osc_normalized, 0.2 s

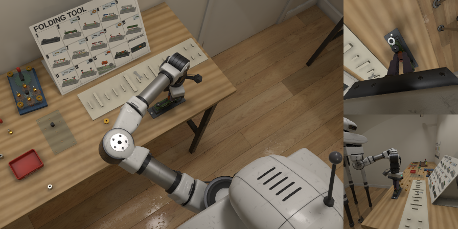R 696 -130 912, 0 0 -100, -96 27 0, 11. Base. Camera 193 325 2143, 32 -30 -90, -52 -85 10

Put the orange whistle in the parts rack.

[-0.004, -0.002, 0.010, 0.000, 0.001, 0.224, 1.00, 0.000, 0.000, 0.000]
